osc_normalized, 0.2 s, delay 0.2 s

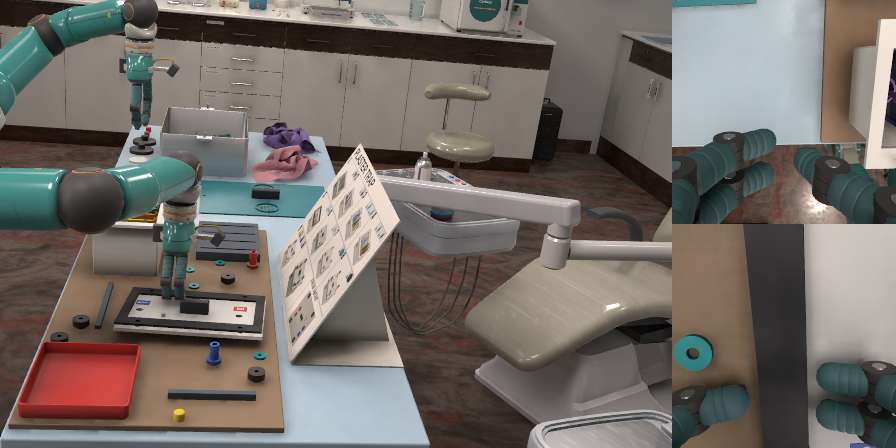R 505 -59 16, 0 -10 -100, -8 -99 10, 36, tips 0 -27 129, 12 26 130, -12 25 130. L 391 354 228, 0 0 -100, -7 -100 0, 11, tips 0 15 146, 12 -13 146, -12 -13 147. Base. Camera 571 -1431 720, 14 92 -37, 99 -11 10

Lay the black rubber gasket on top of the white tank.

[0.000, 0.000, 0.000, 0.000, 0.000, 0.000, 0.60, 0.000, 0.018, 0.000, 0.000, -0.017, -0.001, 0.000, -0.017, -0.002, 0.000, 0.000, 0.000, 0.000, 0.000, 0.000, 0.83, 0.000, 0.000, 0.000, 0.000, 0.000, 0.000, 0.000, 0.000, 0.000, 0.000, 0.000, 0.000]
